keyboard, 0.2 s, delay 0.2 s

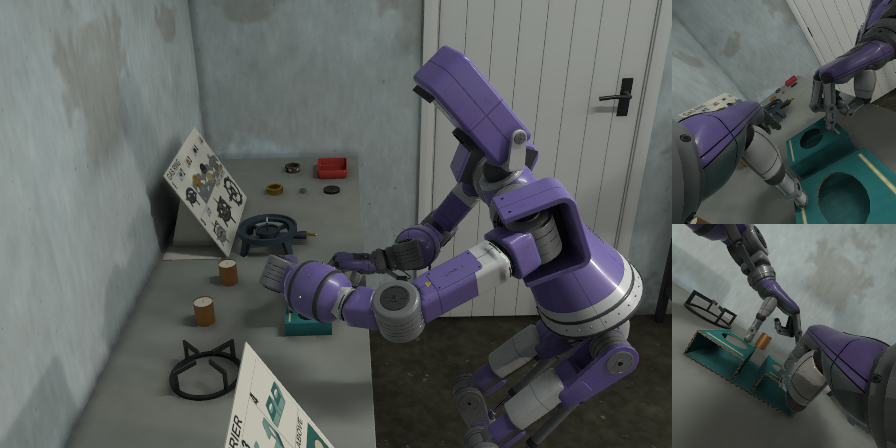R -49 902 1433, -65 76 -5, -75 -66 -4, 0, tips 21 44 80, 17 51 125, 6 44 75, -10 40 66. L -134 874 1400, -1 93 37, 2 37 -93, 72, tips 15 13 123, 16 -105 124, 6 -44 74, -10 -40 66. Base. Camera 946, -1 45 89, 100 3 0

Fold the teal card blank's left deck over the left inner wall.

R> r17 w1 L> a10 r20 s3 i2 q5 l3 x16 thumb 0 -1 0
